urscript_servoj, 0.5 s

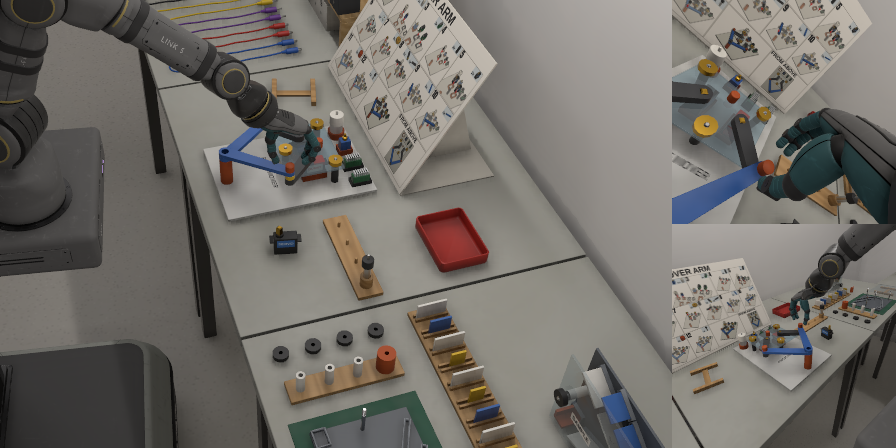R joints 22 14 24 120 -30 12 28, 506 20 108, 0 0 -100, 100 0 0, 37, tips 13 14 105, 18 64 105, 3 64 105. Torso joints 495. Camera 353 -1159 1134, 14 69 -71, 99 -16 4
servoj([0.3753, 0.2401, 0.4230, 2.1000, -0.5233, 0.2027, 0.4846])
rq_move(138)
set_thumb([0.013, 0.014, 0.105])
set_index([0.018, 0.064, 0.105])
set_middle([0.003, 0.064, 0.105])
set_torso([0.495])

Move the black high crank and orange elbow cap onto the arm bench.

servoj([0.2778, 0.2693, 0.3225, 2.1121, -0.6047, 0.1554, 0.5743])
rq_move(137)
set_index([0.017, 0.064, 0.105])
